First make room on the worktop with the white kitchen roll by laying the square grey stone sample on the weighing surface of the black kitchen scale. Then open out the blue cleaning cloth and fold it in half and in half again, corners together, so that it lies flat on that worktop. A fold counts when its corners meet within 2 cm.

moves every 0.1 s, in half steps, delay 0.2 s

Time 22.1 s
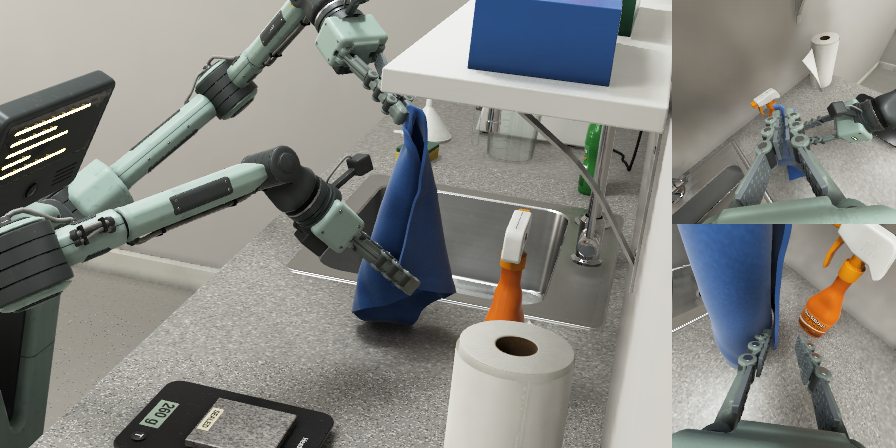C521 R531644587572564527535500406037e428615511 L529593607552550431420500440003e462617706

R514508499
R516510500
R514508499
R510504499
hold
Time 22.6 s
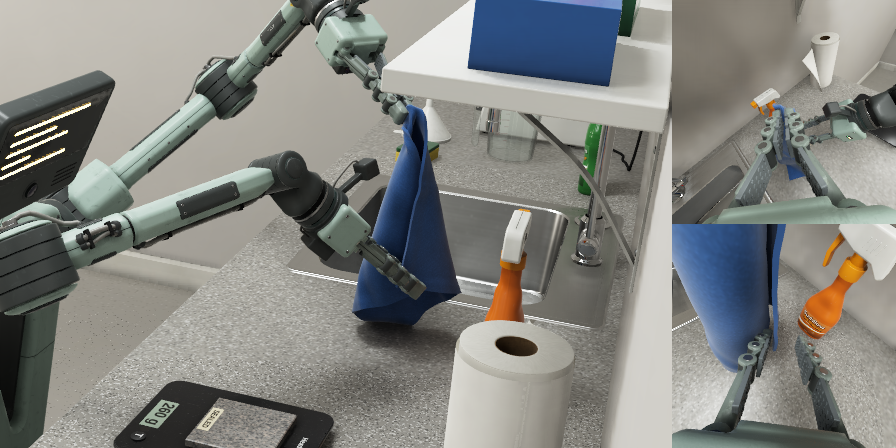C521 R534646587572564527535500406037e430617511 L529593607552550431420500440003e462617706

hold
hold
hold
hold
hold
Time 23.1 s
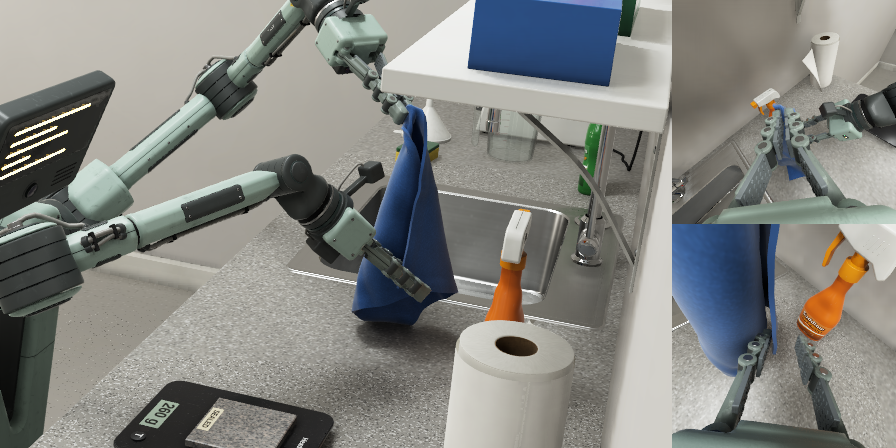C521 R535647587572564527535500406037e430617512 L529593607552550431420500440003e462617706

hold
R500500500500500500463
hold
hold
hold
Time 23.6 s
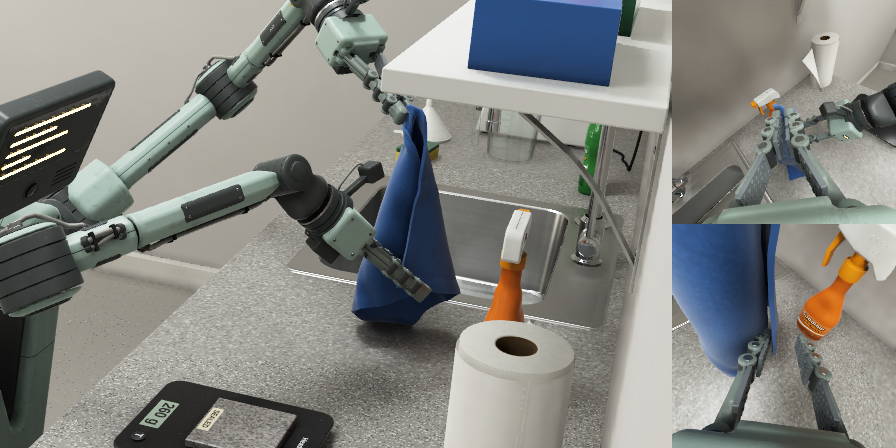C521 R535647587572564527535500406037e430617512 L529593607552550431420500440003e462617706

hold
hold
hold
hold
hold
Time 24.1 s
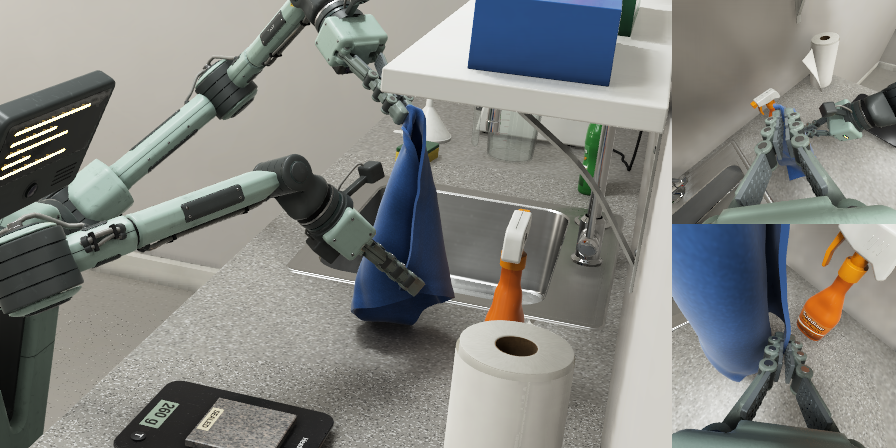C521 R535647587572564527535500406002e430617512 L529593607552550431420500440003e462617706

hold
hold
hold
hold
hold
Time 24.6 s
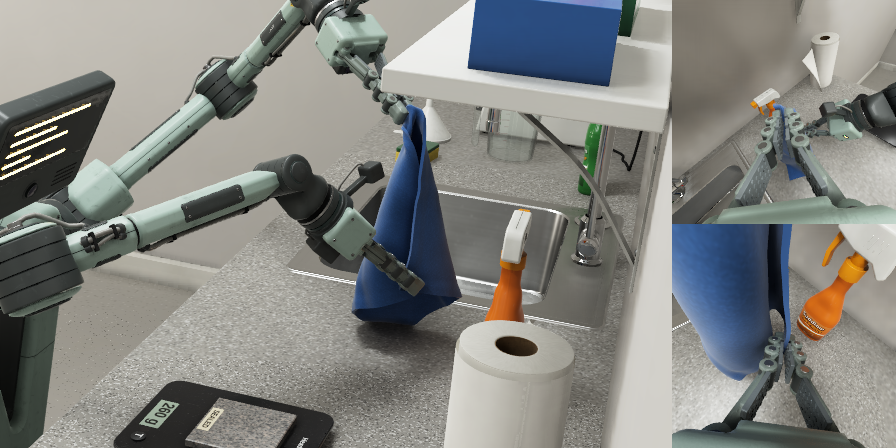C521 R535647587572564527535500406002e430617512 L529593607552550431420500440003e462617706

hold
hold
hold
hold
hold
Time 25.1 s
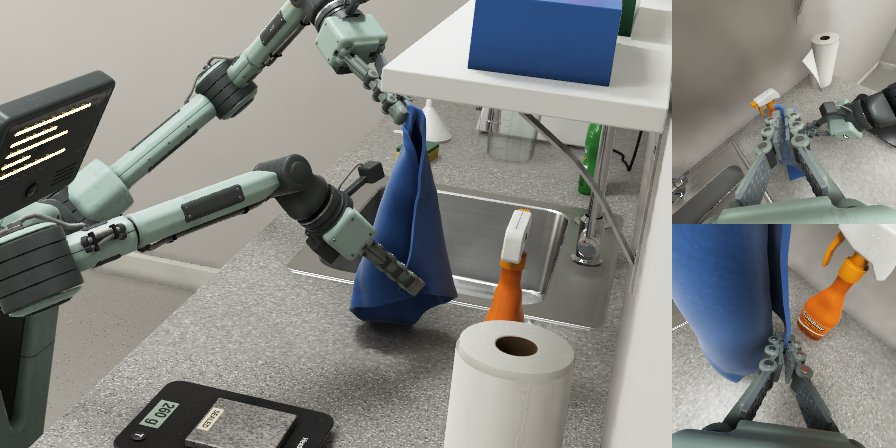C521 R535647587572564527535500406002e430617512 L529593607552550431420500440003e462617706

hold
hold
hold
hold
hold
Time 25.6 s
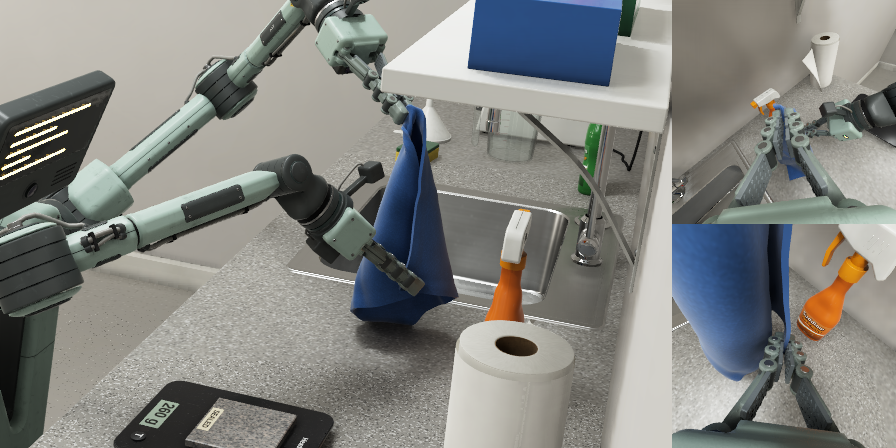C521 R535647587572564527535500406002e430617512 L529593607552550431420500440003e462617706

hold
hold
hold
hold
hold
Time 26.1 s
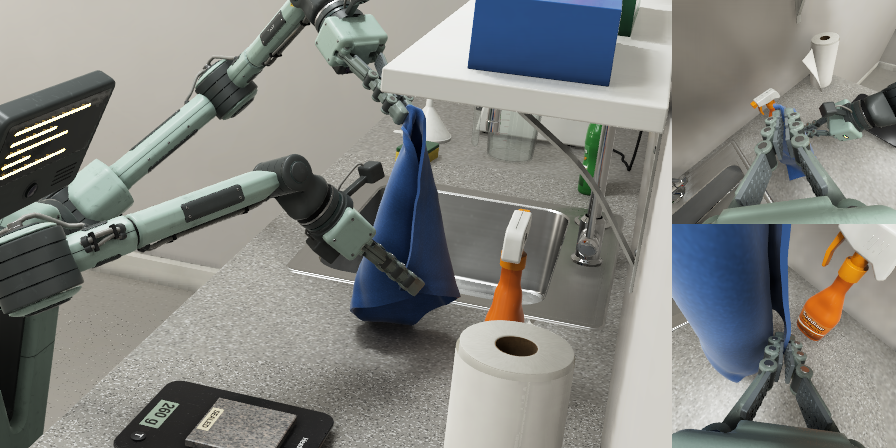C521 R535647587572564527535500406002e430617512 L529593607552550431420500440003e462617706

R497486489498502499500 L504502500503498499500
R496470475497504498500 L511502502503496499500
R493446457497508498500 L517502503504494500500
R491430444497512498500 L524502507507490500500
R488422437495514497500 L527504506510488499500
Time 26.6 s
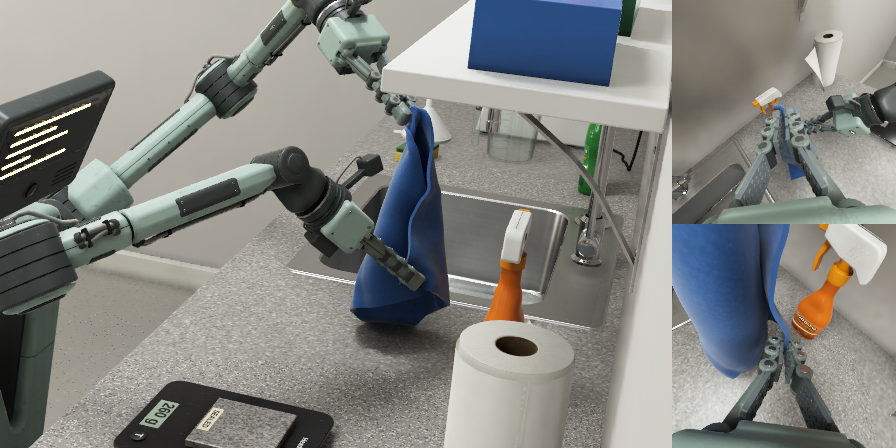C521 R535642583573564525533499406002e429616511 L530593607554551433421501438003e462616705

R487420435493514496500e466468499 L527504506510488499500
R489420436495516497500 L528504507509488501500
R489420438495516497500 L529502505507488500500
R496416442495518501500 L536504502506486501500
R500414447495522504500 L540508498504486505500
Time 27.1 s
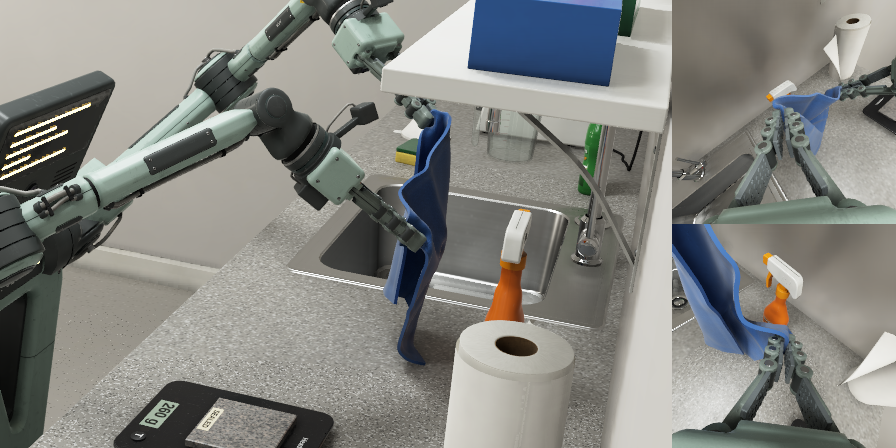C521 R532621566577563513521494402002e421609509 L538594609560556443428506430003e462612700

R501422459494524506500 L540514498502486508500
R495438469495522509500 L531522499502486508500
R476478489497516510500 L500536504504490509500e505506503
R458520506497510510500 L470552513507494508500e497514529
R445550512499504509500 L448560518509496508500e488516544
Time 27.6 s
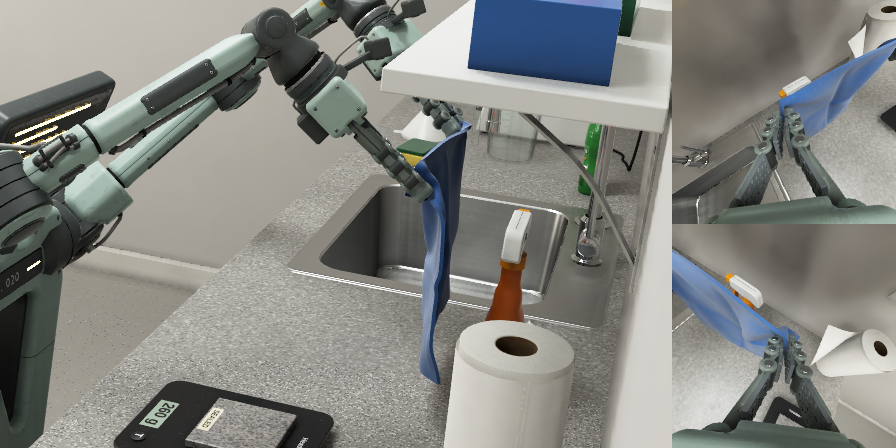C521 R530601554574568496503491400002e421602519 L546599609562562453437504422003e464609692

R437564517501502510500e464500463 L440564521511498509500
R436568519502500513500e466500467 L437568521512498511500
R437568521503500515500 L436570523511498513500
R438570520502500517500 L438570520512498516500
R438572520502500517500 L438572520513498517500
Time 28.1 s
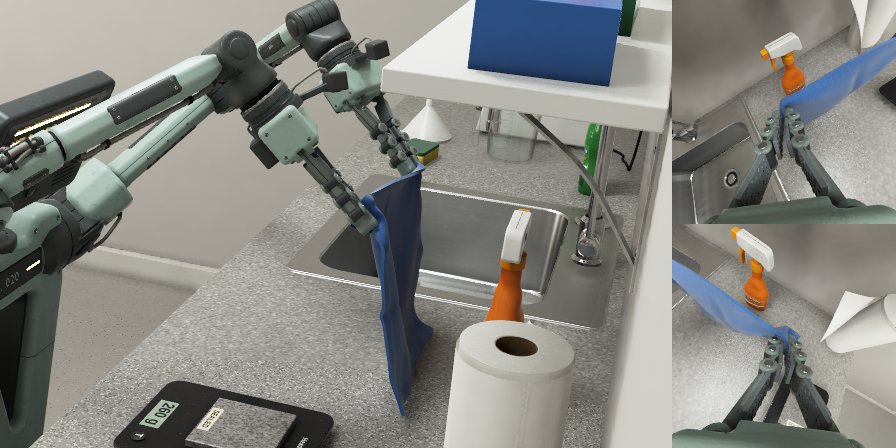C521 R515616559567574494502490400002e412600512 L531616614559570460439506421003e461613703

R438572520503500518500 L438570520514500515500
R439570522503500518500e487506486 L437570521513500517500e494516522
R439570522502500520500e488504489 L438572520513498517500e498518520
R440570521501502519500e493506489 L438572520513498517500
R441570519502502517500e495508488 L438572520513500517500
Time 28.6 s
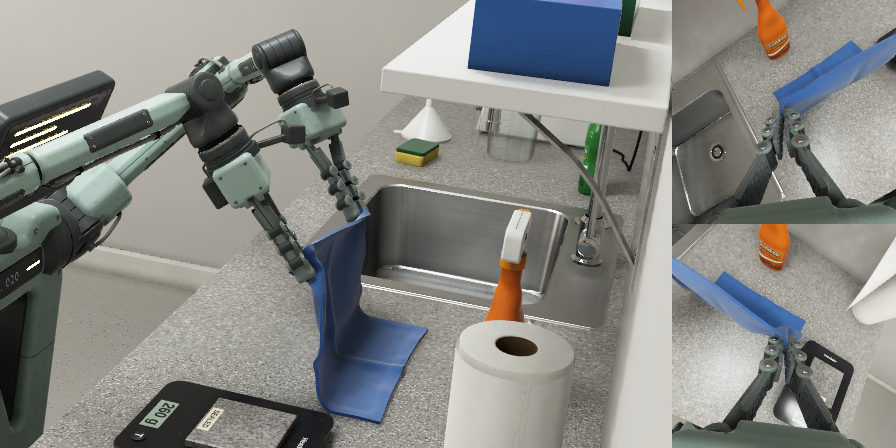C521 R496637565554584495503492400002e407603505 L513637619547583470439506421003e457618712

R438570520503500518500e495508488 L438568520512500516500
R441562519502500517500 L441560519513500514500
R442552520503500515500 L443552518511500513500
R445542519501500514500 L445544519508498514500
R446536517502500513500 L445538519506498513500
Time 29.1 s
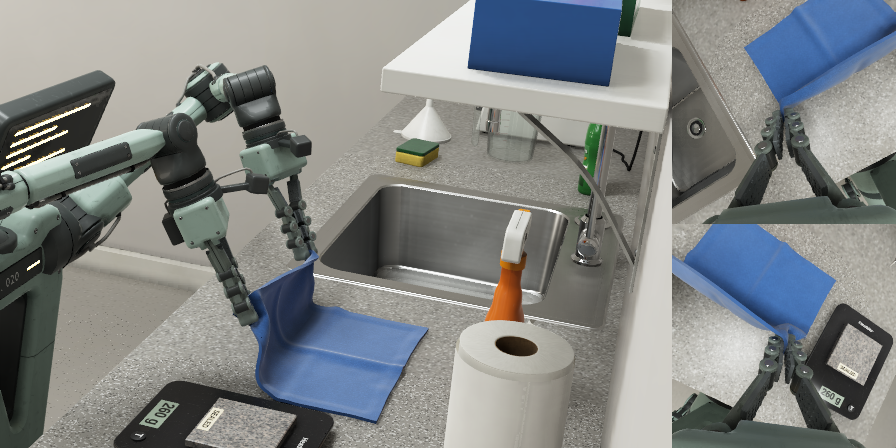C521 R481654569542590496504494400002e406604502 L498653624537590478438507422003e456621716

R446534517502500513500e495500497 L446534517507500511500
R446534517502500513500e496498500 L447532516507500511500
R449532517502500513500e497498501 L449532517506500510500
R452530516502500513500e498500499 L452530516506500510500
R462524513501502510500 L461524512505500507500
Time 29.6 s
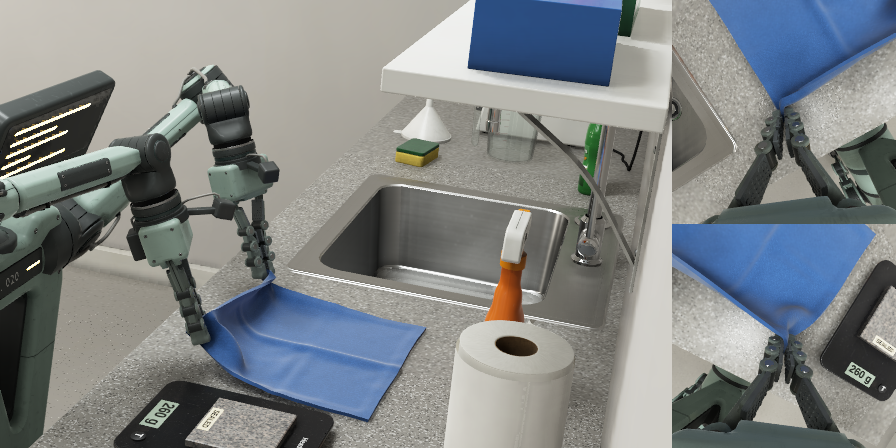C521 R466664574532595497505495400002e405605501 L483664628527595484438505422003e453624720

R474516508501500505500 L474516508503500506500
R488508505501500503500 L488508505502500504500
hold
R500500500
R500500500502500501500 L500500500
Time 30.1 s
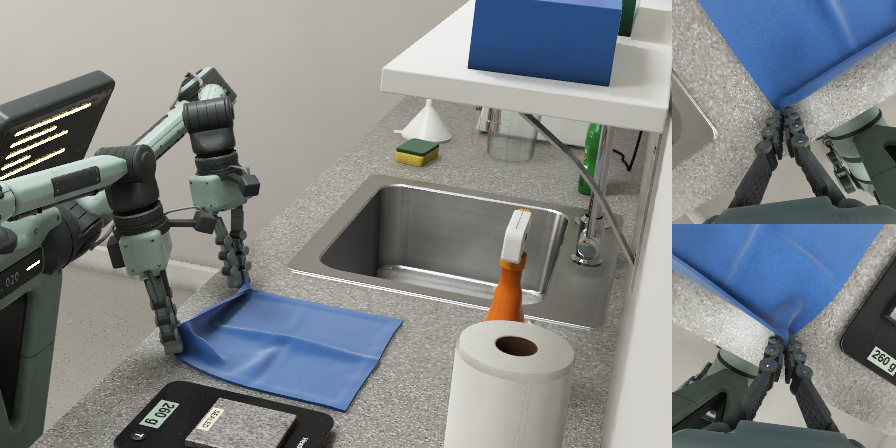C521 R458669576526596497505496400002e405605502 L475668631522597487437504422003e452625722

R500500500502500501538 L500500500500498500537
hold
hold
hold
hold
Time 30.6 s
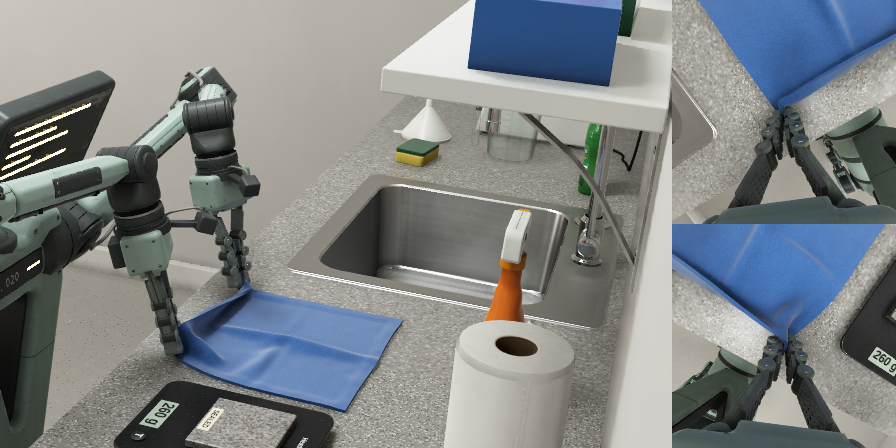C521 R458669576526597498505497400007e405605501 L475668631522597487438504422007e452625722

hold
hold
hold
R500496500500502500500 L500498500
R497486501501510503500 L497488501501490503500
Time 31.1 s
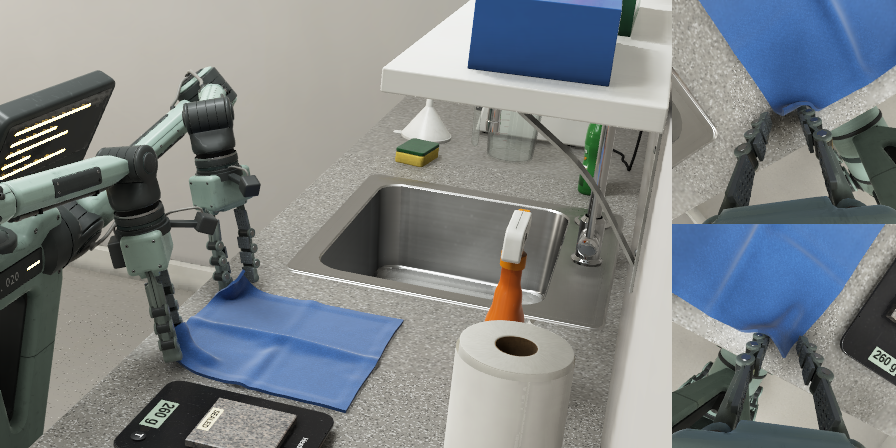C521 R458669576526597498505497400040e405605501 L475668631522597487438504422040e452625722

R494474503501522505500 L492474502503478506500e504482486
R489462503504538509500 L489462503503462511500
R486456504507552511500e488470528 L487456502502448513500
R490466501508560509500e484468528 L488464500500438512500
R492482498508562507500e484474523 L491480499497436510500
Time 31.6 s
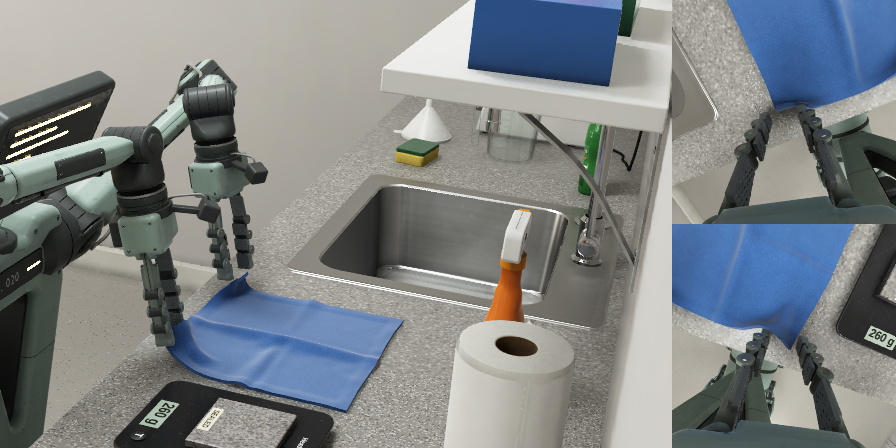C521 R457662577520598495483499402040e404602504 L473662631519598493456502410040e452621719

R494492494506564506500e485480519 L497492498495434509500
R494494494507566504500e484482516 L497496498496432507500
R494496494507566504500e483484513 L497498498496432507500
R495498493508566502500 L497498498496434507500
R495498493508566502500e497500498 L497498498496434507500
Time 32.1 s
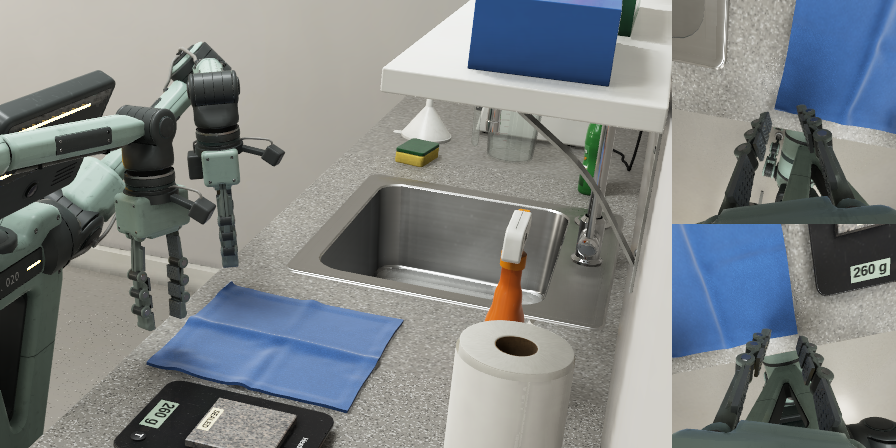C521 R454658576510599493429502429040e400595510 L471658631512599500517498402040e450612714

R494496494507566504500e499502497 L495496497496434507500
R494498494507566504500e500504496 L495496497496432507500
R496498495507566504500e500504493 L497496498496432507500
R497496494507564504500 L498498496496434507500
R496496495505560503500e500508488 L498498496497440505500
